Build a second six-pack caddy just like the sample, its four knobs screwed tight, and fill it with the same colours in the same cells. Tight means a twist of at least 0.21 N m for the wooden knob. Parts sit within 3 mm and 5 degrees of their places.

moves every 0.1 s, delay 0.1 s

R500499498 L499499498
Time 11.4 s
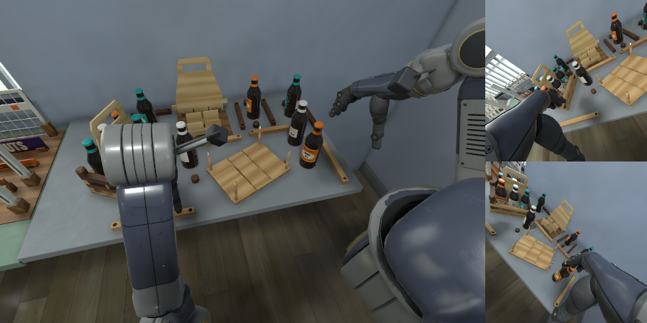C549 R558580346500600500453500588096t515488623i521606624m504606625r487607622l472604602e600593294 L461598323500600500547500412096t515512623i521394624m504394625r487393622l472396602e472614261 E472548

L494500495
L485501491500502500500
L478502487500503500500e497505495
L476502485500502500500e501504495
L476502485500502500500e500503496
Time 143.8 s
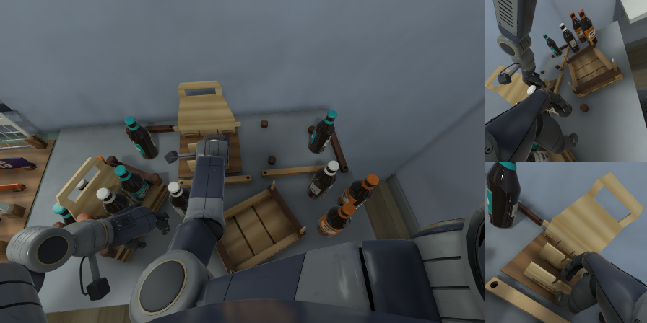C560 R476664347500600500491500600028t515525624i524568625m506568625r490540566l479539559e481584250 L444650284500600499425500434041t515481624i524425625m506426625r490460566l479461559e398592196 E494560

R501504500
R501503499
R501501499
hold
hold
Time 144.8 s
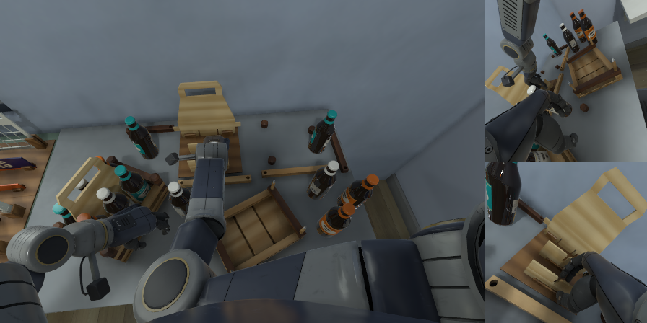C560 R476666348501600500491500600022t515527624i524565625m506564625r490540566l479539559e481585250 L444650284500600499425500434041t515481624i524425625m506426625r490460566l479461559e398592196 E494560

Rt500503501i500495500m500495500
Ri500495500m500495500
Rt500504500i500495500m500495500
Rt500506500i500495500m500495500
Rt500506500i500495500m500495500
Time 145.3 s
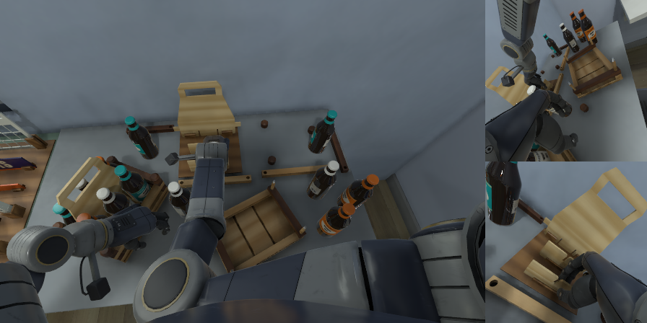C560 R476666348501600500491500600010t515532625i524558625m506557626r490540566l479539559e481585250 L444650284500600499425500434041t515481624i524425625m506426625r490460566l479461559e398592196 E494560

Rt500505500i500495500m500494500
Rt500505500i500495500
Rt500503499i500499499m500499499
Rt500507498i499498499m499498498r500500499l500500499
Rt501511496i499497498m499496497r500500497l500500497
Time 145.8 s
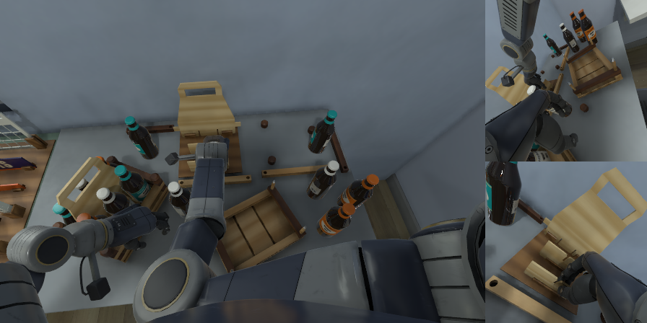C560 R476666348501600500491500600001t515537625i524553625m506553626r490540566l479539559e481585250 L444650284500600499425500434041t515481624i524425625m506426625r490460566l479461559e398592196 E494560

Rt501512496i498495498m499494497l501500497
Rt501512496i499494498m500493497r500500497
Rr500500497l501501498
Ri499494498l501501498
Rr500500497l500500498
Rl500500498
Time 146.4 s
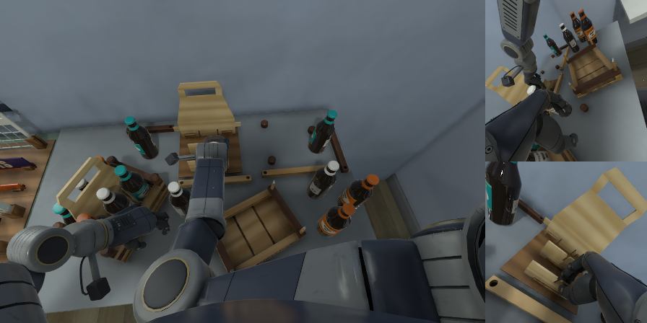C560 R476666348501600500491500600000t515538624i524553625m507552625r490540561l479540555e481585250 L444650284500600499425500434041t515481624i524425625m506426625r490460566l479461559e398592196 E494560

Rr500501497l500500498
hold
Rr500501498l500501498
hold
hold
R501498499r499501499l500501499
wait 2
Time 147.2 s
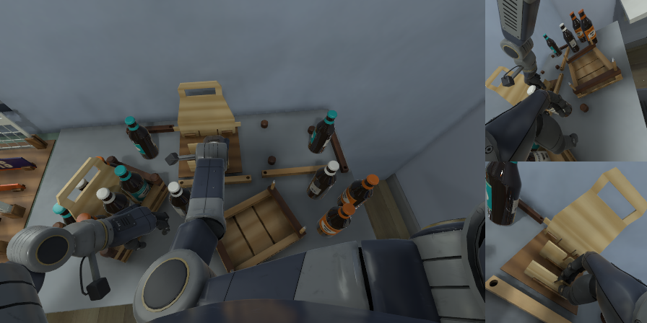C560 R476666348501600500491500600000t515538624i524553625m507552625r490541556l478541551e481585250 L444650284500600499425500434041t515481624i524425625m506426625r490460566l479461559e398592196 E494560

Rr500502499
hold
R502500500e508517494
Re517532490
Re521535490
Re522533493
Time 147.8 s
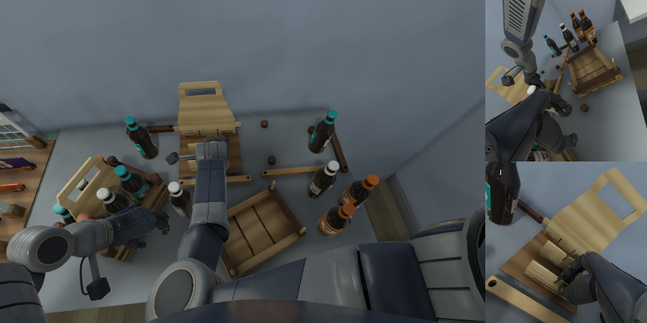C560 R476666348501600500491500600000t515538624i524553625m507552625r490543555l478542550e485592248 L444650283500600499425500434041t515481624i524425625m506426625r490460566l479461559e399592196 E494560

Re524532496
R500499499e525531499
Re526529502
R501499499500500501500e527526504
Re527523507
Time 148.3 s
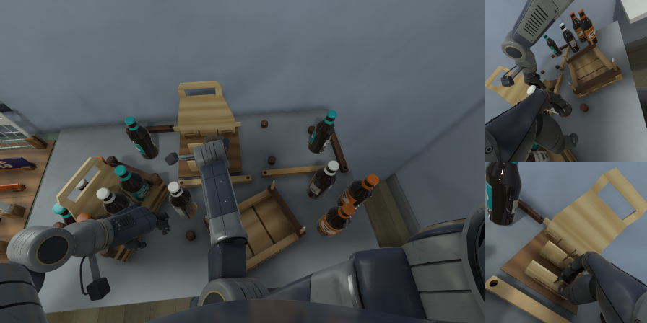C560 R476666348501600500491500600000t515538624i524552625m507552625r490543555l478542550e498609246 L444650284500600499425500434041t515481624i524425625m506426625r490460566l479461559e398592196 E494560

Re527521509
Re526519511
Re525516511
Re523514512
Re522512513
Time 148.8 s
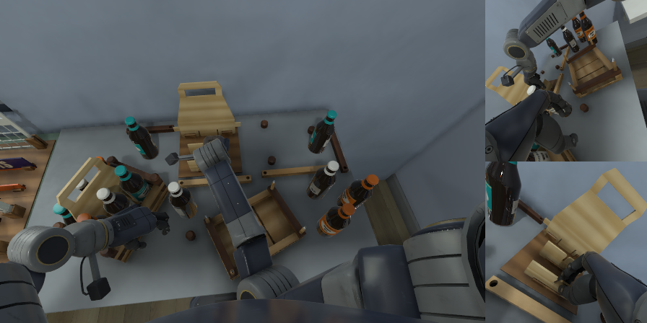C560 R476666348500600500491500600000t515538624i524552625m507552625r490543555l478542550e513620251 L444650284500600499425500434041t515481624i524425625m506426625r490460566l479461559e398592196 E494560

Re521510513
Re519507513
Re517506512
hold
hold
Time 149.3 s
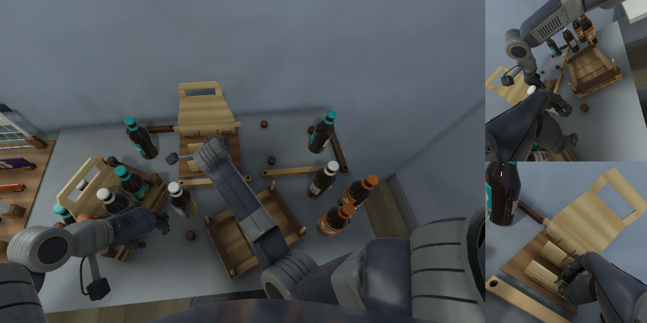C560 R476666348500600500491500600000t515538624i524552625m507552625r490543555l478542550e524625257 L443650283500600499425500434041t515481624i524425625m506426625r490460566l479461559e398592196 E494560

hold
R501498499
R501491500
R501483500
R501479500
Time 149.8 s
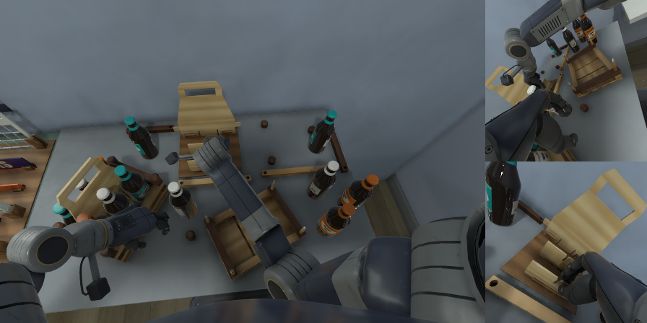C560 R476665348500600500491500600000t515538624i524552625m507552625r490543555l478542550e524625258 L443650283500600499425500434041t515481624i524425625m506426625r490460566l479461559e398592196 E494560

R502479499
R502479498
R502479497500499500500
R504479495500497500500
R506479494500494500500
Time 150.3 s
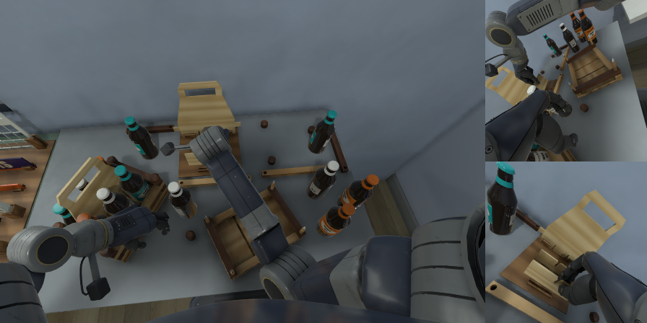C560 R476654347500600501490499600000t515538624i524552625m507552625r490543555l478542550e522625259 L444650283500600499425500434041t515481624i524425625m506426625r490460566l479461559e398592196 E494560

R507479492500491500500
R509479490500490500500
R510480489500489500500
R510481488499489500500
R509484488499488500500
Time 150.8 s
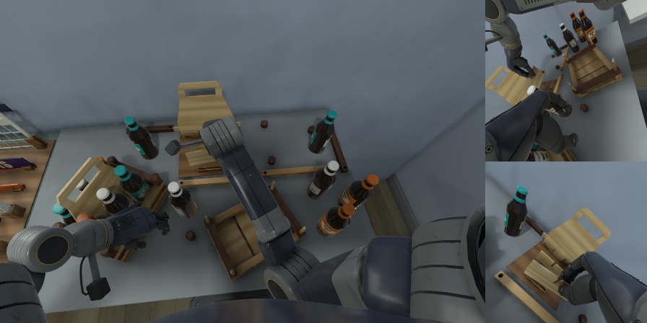C560 R480642343500600501474499597000t515538624i524552625m507552625r490543555l478542550e525626258 L444650284500600499425500434041t515481624i524425625m506426625r490460566l479461559e398592196 E494560

R508487488500487500500
R507491487500486500500
R507495487500485500500
R507498486500484500500
R506499485500484500500
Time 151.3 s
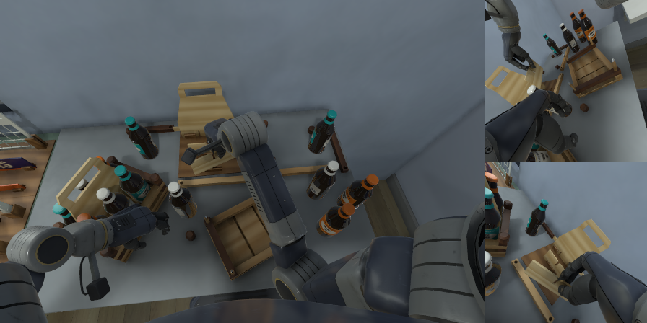C560 R484636336500600501448500585000t515538624i524552625m507552625r490543555l478542550e530628257 L443650284500600499425500434041t515481624i524425625m506426625r490460566l479461559e398592196 E494560

R506500485499484500500t502512496i499496498
R506499486499483500500
R506499485500483500500
R507499484500483501500
R507500484500482501500
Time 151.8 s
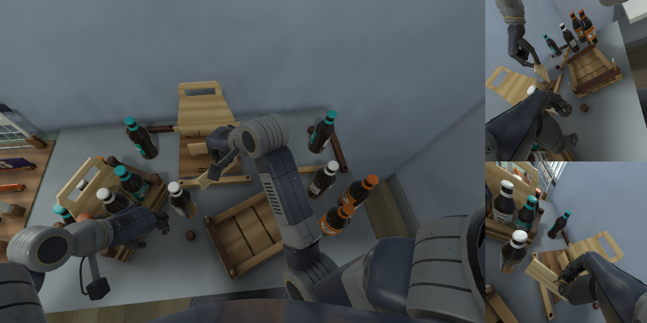C560 R487636328500600501424500565000t516538624i524553625m507552625r490543555l478542550e535629256 L443650284500600499425500434041t515481624i524425625m506426625r490460566l479461559e398592196 E494560

R507499485500482500500
R507500484500482500500
R506500485500482500500
R506499485499482500500
R506499485499483500500
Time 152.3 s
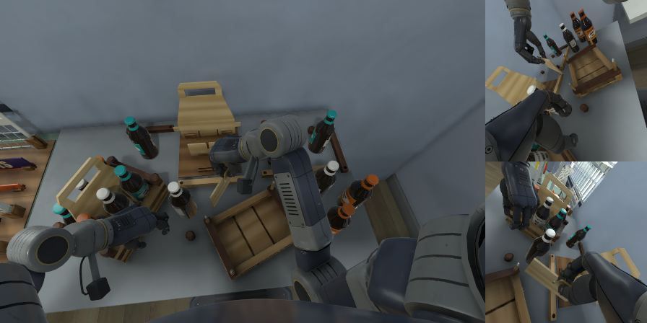C560 R489636321500600501407499538000t516538624i524553625m507552625r490543555l478542550e538629256 L443650284500600499425500434041t515481624i524425625m506426625r490460566l479461559e398592196 E494560

R506500485500483500500
R506500484500482500500
R506500484500483500500
R506499485500483500500
R506499486499483500500
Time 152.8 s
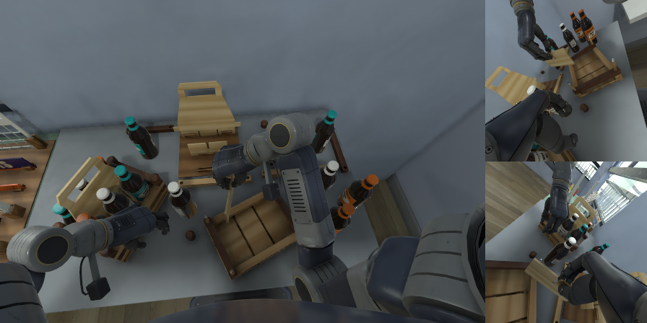C560 R492636312500600501400500502000t516538624i524553625m507552625r490543555l478542550e538629256 L443650284500600499425500434041t515481624i524425625m506426625r490460566l479461559e398592196 E494560

R506500486499484500500
R506500487500485500500
R506500488500485500500
R505499489500486500500e508500507
R504499490500488500500e519501510
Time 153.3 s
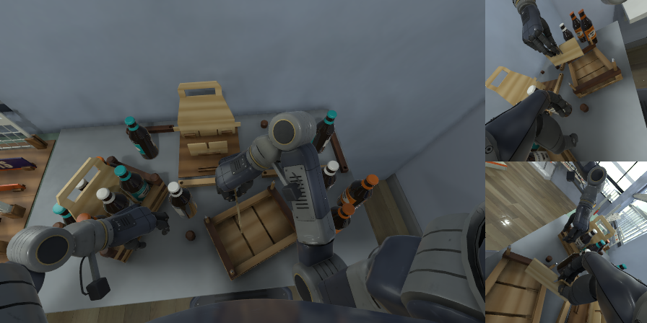C560 R495636306499600501403500475000t516538624i524553625m507552625r490543555l478542550e538629257 L443650284500600499425500434041t515481624i524425625m506426625r490460566l479461559e398592196 E494560

R505501490500489499500e522501510
R504504488500488500500e519501507
R503507486499489500500e516501501
R503511487499494500500e511501493
R502514489500498500500
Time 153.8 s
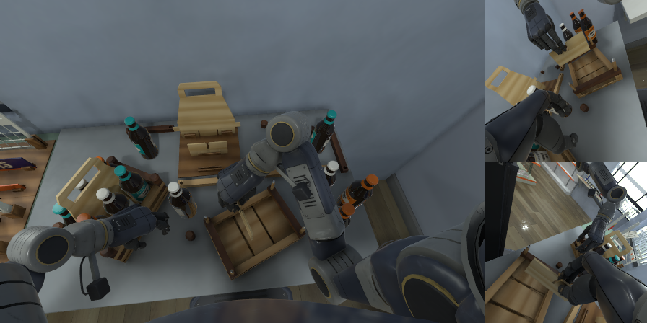C560 R497639299500600500412500453000t516538624i524553625m507552625r490543555l478542550e549630260 L443650284500600499425500434041t515481624i524425625m506426625r490460566l479461559e398592196 E494560

R502517490
R502518492
R502519495
R502519496
R502520497
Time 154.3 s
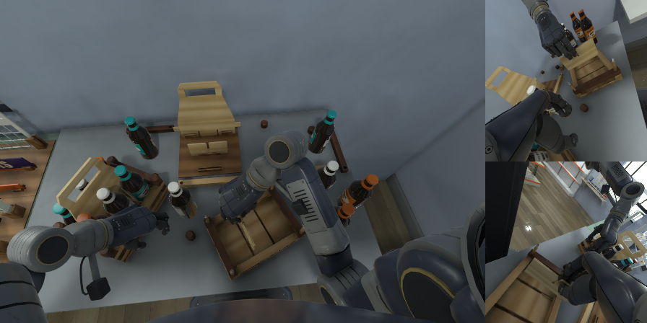C560 R497647296500600500412500453000t516538624i524553625m507552625r490543555l478542550e551631253 L443650284500600499425500434041t515481624i524425625m506426625r490460566l479461559e398592196 E494560

R501520498
R501520499
R502516499
R502508499
hold
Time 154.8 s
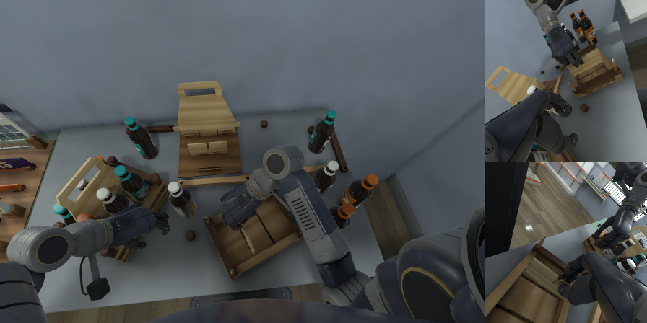C560 R498658295500600500412500453000t516538624i524553625m507552625r490543555l478542550e552630247 L443650284500600499425500434041t515481624i524425625m506426625r490460566l479461559e398592196 E494560

hold
R500501499500498501500
R500502499499496502500
R500502498499495502500
R500502498499496502500
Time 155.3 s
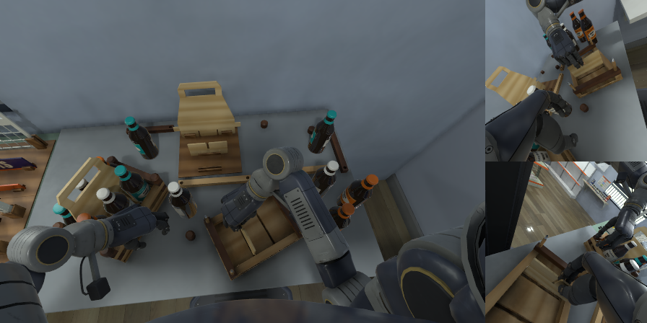C560 R497659295498600499414498448000t516538624i524553625m507552625r490543555l478542550e552630248 L443650284500600499425500434041t515481624i524425625m506426625r490460566l479461559e398592196 E494560

Rt500511496m499493496
hold
hold
R501500499500499500500
R501501499500498499500
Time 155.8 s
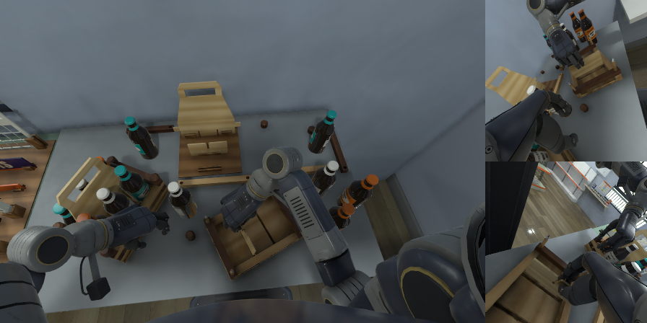C560 R497660294497600499416497447000t516538624i524553625m507552625r490543555l478542550e552630248 L443650284500600499425500434041t515481624i524425625m506426625r490460566l479461559e398592196 E494560

R501502499
R501502499500499499500
R501502499
R501502499
R501503499
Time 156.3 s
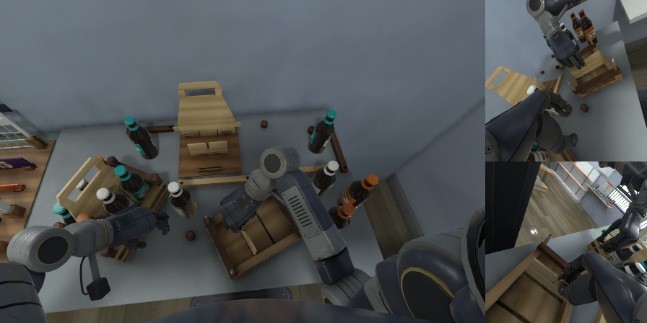C560 R497661294499600498416498445000t516538624i524553625m507552625r490543555l478542550e552630249 L443650284500600499425500434041t515481624i524425625m506426625r490460566l479461559e398592196 E494560

R501504499
R501505499
R500505499
R500505499
R501505499
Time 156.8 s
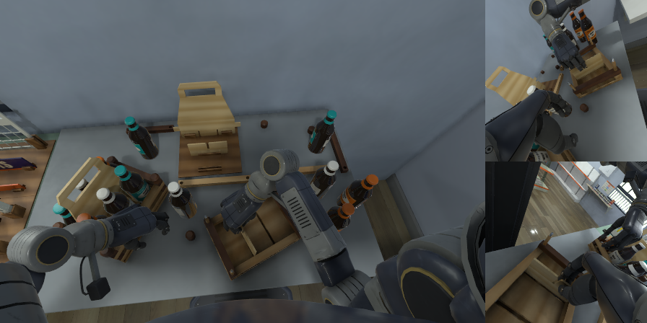C560 R497664294499600498416498445000t516538624i524553625m507552625r490543555l478542550e552630248 L443650284500600499425500434041t515481624i524425625m506426625r490460566l479461559e398592196 E494560

R501504499
hold
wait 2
R501499500
R502500501
hold
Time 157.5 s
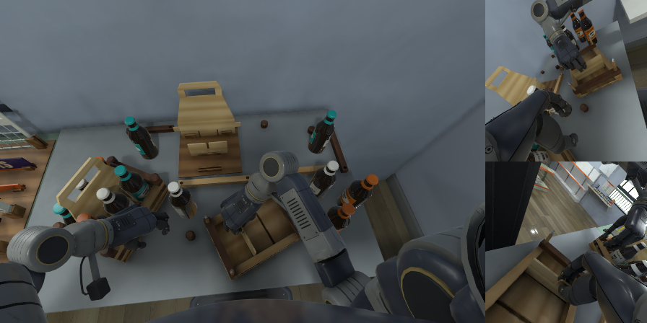C560 R497665294499600498416498445000t516538624i524553625m507552625r490543555l478542550e552630248 L443650284500600499425500434041t515481624i524425625m506426625r490460566l479461559e398592196 E494560

R501501500500501500500
R501501499
R501502499
hold
R501501499
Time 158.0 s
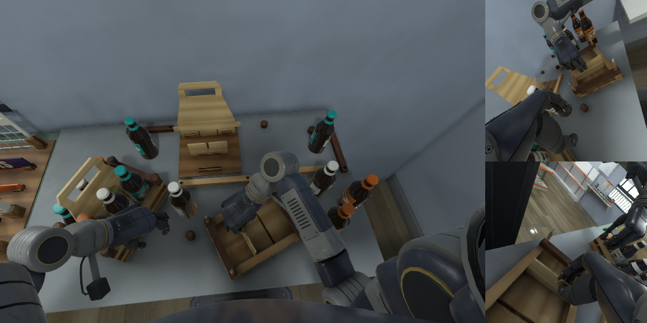C560 R498666294499600498416498446000t516538624i524553625m507552625r490543555l478542550e552630247 L443650284500600499425500434041t515481624i524425625m506426625r490460566l479461559e398592196 E494560

R501501499
R501502499
hold
R501499499
hold
hold
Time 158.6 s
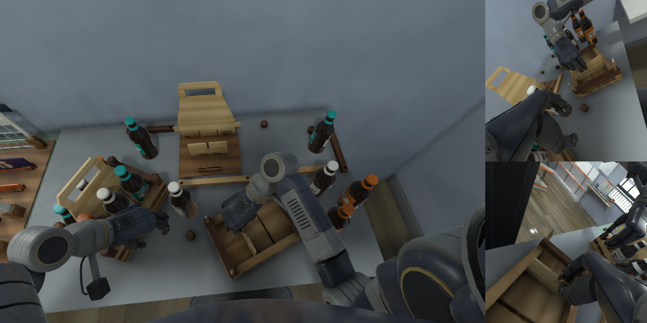C560 R498666294499600498416498446000t516538624i524553625m507551625r490543555l478542550e552630247 L443650284500600499425500434041t515481624i524425625m506426625r490460566l479461559e398592196 E494560

hold
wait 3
R500501499
hold
R501501499t500512496i499496499m499494497
R501502500
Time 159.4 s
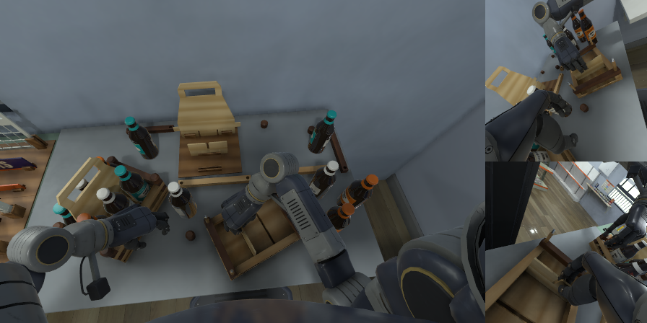C560 R497666294499600499416498446000t516538624i524553625m507552625r490543555l478542550e552630247 L443650284500600499425500434041t515481624i524425625m506426625r490460566l479461559e398592196 E494560

hold
R501500499
hold
R501500500
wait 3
Rt500509497i499496499m499496498
Rt500504499i500499499m500498499
Rt500499500i500501500m500501500
Rt500498500i500502500m500502500
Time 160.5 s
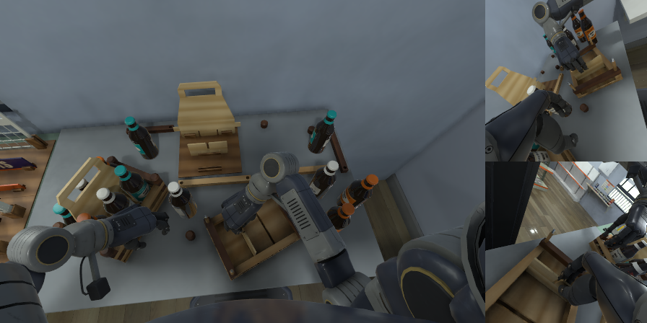C560 R498666294499600498416498446001t516537624i524554625m506553625r490543555l478542550e552630247 L443650284500600499425500434041t515481624i524425625m506426625r490460566l479461559e398592196 E494560

Rt500497500i500503500m500503500
Rt500496500i500504500m500504500
Rt500489500i500512500m500513500r500499502l500499501
Rt500491500i500512500m500513500r500498506l501498505
Rr500498504l500498504
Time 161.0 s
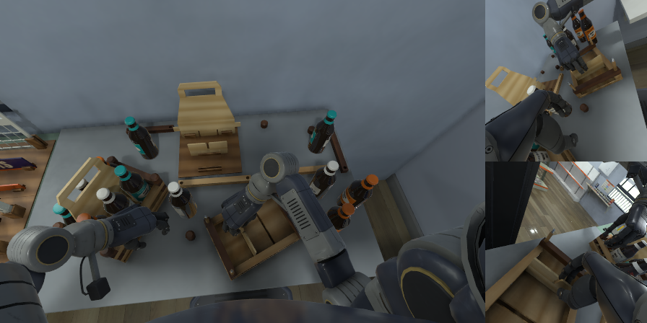C560 R498666294499600498416498446022t515528624i524565626m506565625r490542558l478541552e552630247 L443650284500600499425500434041t515481624i524425625m506426625r490460566l479461559e398592196 E494560

Rr500499507l501499506
Rr500499505
Ri499500500r500499505l501500504
Rr500500502l500500502
Rr500500501
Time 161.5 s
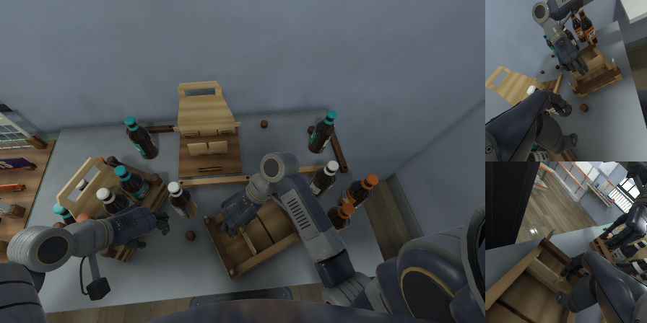C560 R498666294499600498416498446028t515526624i524568625m506568625r490540566l479539559e552630247 L443650284500600499425500434041t515481624i524425625m506426625r490460566l479461559e398592196 E494560

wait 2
R501489499
R501478499
R501473499
R501473499
R501475500
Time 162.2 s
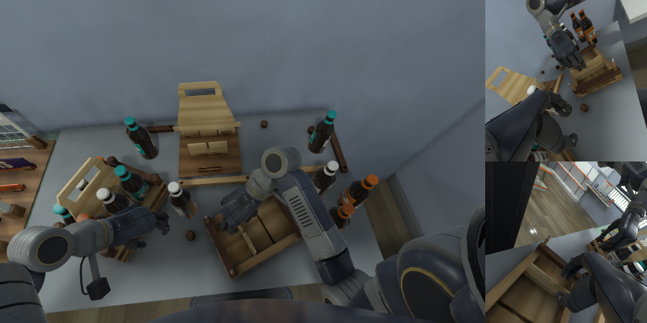C560 R498659294499600499416498446028t515525624i523568625m506568625r490540566l479539559e552630249 L443650284500600499425500434041t515481624i524425625m506426625r490460566l479461559e398592196 E494560

R500478502
R499482504500504500500
R499486506500508500500
R499491510500512500500
R498496513500513500500
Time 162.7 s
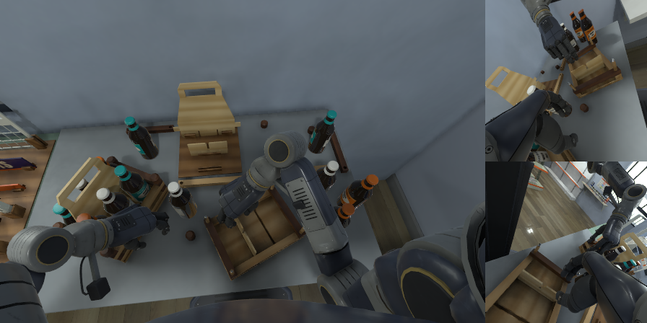C560 R497647297499600499412498453028t515525624i523568625m506568625r490540566l479539559e551630254 L443650284500600499425500434041t515481624i524425625m506426625r490460566l479461559e398592196 E494560

R498497513500514500500
R499497514500515500500
R499496515501515500500
R499496515501515500500
R498496514500516500500
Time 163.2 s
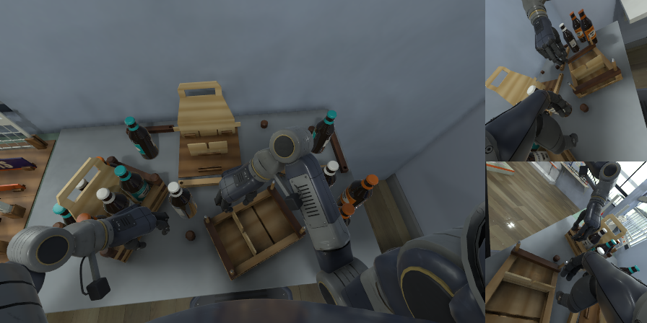C560 R496646304499600499403498476028t515525624i523568625m506568625r490540566l479539559e550630255 L443650284500600499425500434041t515481624i524425625m506426625r490460566l479461559e398592196 E494560

R498496515500517499500
R497496516501517499500
R497496516501517500500
R497496516500517500500
R498496517500517500500
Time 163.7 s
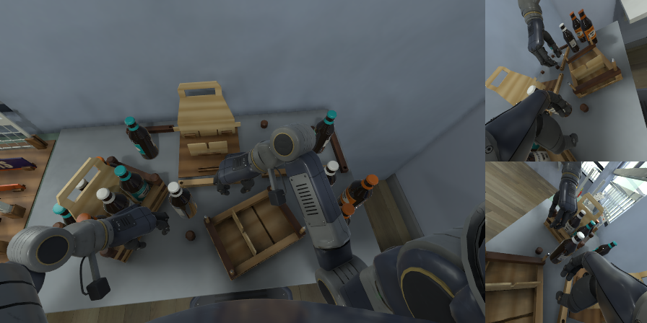C560 R494643314499600499401499511028t515525624i523568625m506568625r490540566l479539559e550630256 L443650284500600499425500434041t515481624i524425625m506426625r490460566l479461559e398592196 E494560

R498496517501518500500
R497496517501518500500
R495498518501518500500
R493500520501518500500
R491502520500518500500
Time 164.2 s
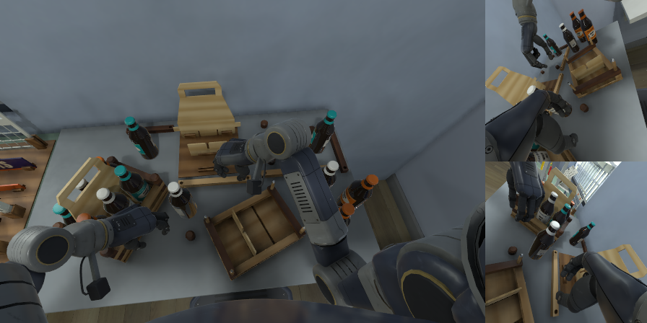C560 R492642325500600500410500544028t515526624i523568625m506568625r490540566l479539559e549630259 L443650284500600499425500434041t515481624i524425625m506426625r490460566l479461559e398592196 E494560

R491503521500518500500
R491504520501518500500
R491504520501518500500
R490503519501517500500
R491502519501516500500
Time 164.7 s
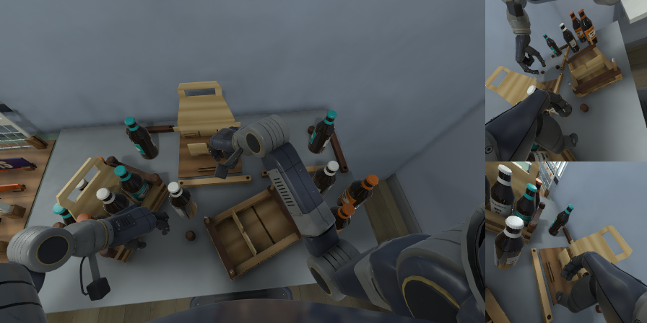C560 R487644335500600500428500569028t515526624i523568625m506568625r490540566l479539559e546629264 L443650284500600499425500434041t515481624i524425625m506426625r490460566l479461559e398592196 E494560

R491502518500516500500
R492503518500516500500
R492503517501515500500
R492503516501515501500
R493503516501514501500
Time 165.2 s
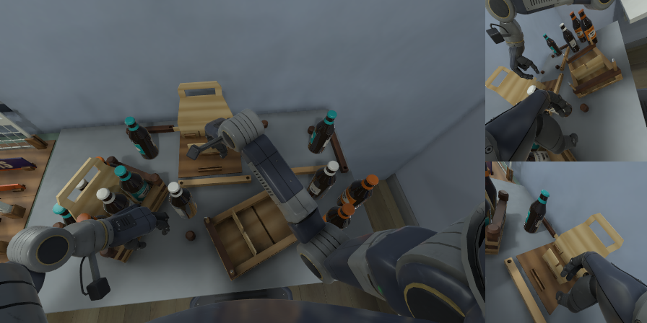C560 R481646347500600500454500589028t515526624i523568625m506568625r490540566l479539559e541627272 L443650283500600499425500434041t515481624i524425625m506426625r490460566l479461559e398592196 E494560

R493503515500514500500
R493502515500514500500
R493502515501513500500
R495503514501512500500
R496505513500511500500
